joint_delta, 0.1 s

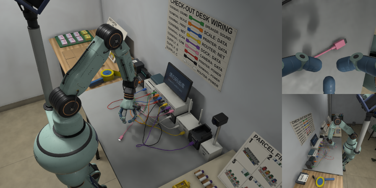R joints -13 39 123 154 -43 50, 303 -2 76, -34 -37 -86, -93 27 25, 24, tips 0 -20 133, 18 10 133, -17 10 133. Torso joints 322. Base. Camera -78 -919 1112, 36 68 -63, 88 -47 0

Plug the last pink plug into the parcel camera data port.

R519522502520524522501i500500500m500500500 B500500500
